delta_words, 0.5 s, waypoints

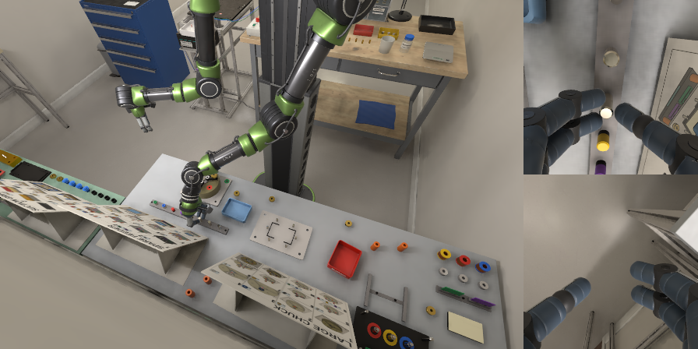R -605 846 915, 1 100 0, 34 0 -94, 34, tips 0 -26 146, 12 25 147, -12 25 146. L -295 915 438, 0 100 0, -38 0 -93, 8, tips 0 12 143, 12 -13 145, -12 -14 145. Base. Camera 1808, -4 81 58, 100 4 0

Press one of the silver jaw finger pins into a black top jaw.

R right 0 open 1t500499500i500500500m500499500 L down 2 close 3t500499501i500502501m500503501 B500500500
